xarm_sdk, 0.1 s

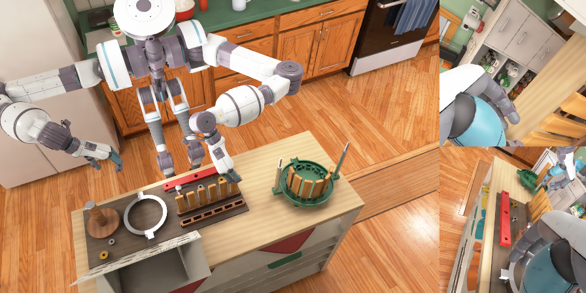R 490 -337 204, 0 0 -100, 35 94 0, 60, tips 21 18 153, 30 98 155, 6 98 154. L 715 121 186, 1 37 -93, -100 0 -1, 26, tips 21 -35 153, 30 -81 154, 6 -81 154. Base. Camera 1389 -124 1252, -60 18 -78, 36 93 -6
right.set_servo_cartesian([490.0, -337.1, 203.6, 180.0, -0.1, 159.3])
right.set_gripper_position(428)
right.move_thumb(21.3, 17.9, 153.1)
right.move_index(29.7, 98.1, 154.7)
right.move_middle(5.9, 98.4, 154.2)
left.set_servo_cartesian([715.5, 121.0, 186.2, -179.5, 21.8, -89.8])
left.set_gripper_position(184)
left.move_thumb(21.2, -35.0, 153.3)
left.move_index(29.8, -81.3, 154.4)
left.move_middle(5.8, -80.9, 154.1)
base.move(0.0, 0.0, 0.0)

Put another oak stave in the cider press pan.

right.set_servo_cartesian([489.9, -336.5, 204.2, 180.0, -0.1, 159.3])
right.move_thumb(21.5, 17.8, 153.1)
right.move_index(29.7, 97.7, 154.7)
right.move_middle(5.9, 98.6, 154.3)
left.set_servo_cartesian([713.9, 120.8, 179.2, -180.3, 21.7, -90.6])
left.move_thumb(21.4, -34.9, 153.3)
left.move_index(29.8, -81.6, 154.4)
left.move_middle(5.8, -80.9, 154.0)
base.move(0.1, 0.0, 0.0)
